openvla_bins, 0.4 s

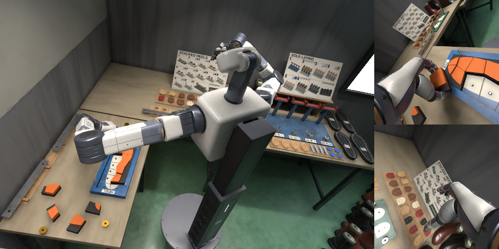R 196 -397 1482, -16 72 68, -50 -65 57, 96, tips 15 -12 123, 21 106 124, 4 106 125, -13 107 122, -28 104 102. L -412 77 1250, -12 66 74, -66 51 -56, 60, tips 15 -9 124, 23 -85 125, 6 -83 125, -10 -43 56, -22 -41 51. Camera 1066, 16 -72 -68

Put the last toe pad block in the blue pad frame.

128 128 128 128 128 128 255 128 128 128 128 128 128 128 128 128 128 128 128 128 128 128 137 142 115 117 170 167 121 128 128 128 128 128 128 128 128 128 128 128 128 128 128 128
